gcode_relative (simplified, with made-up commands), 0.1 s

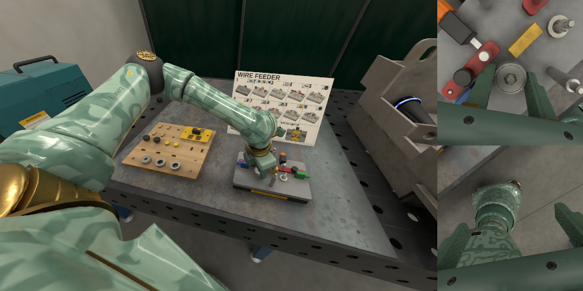R 334 -195 333, 0 0 -100, 0 -100 0, 110. L 482 105 72, 19 -15 -97, -60 -80 1, 38. Base. Head 35 44. Camera 147 47 493, 59 41 -70, 57 -82 0

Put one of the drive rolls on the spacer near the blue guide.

T2 G91 G1 X-0.3 Y0.3 Z0.0 A0.1 B-0.2 C0.0 S28.9
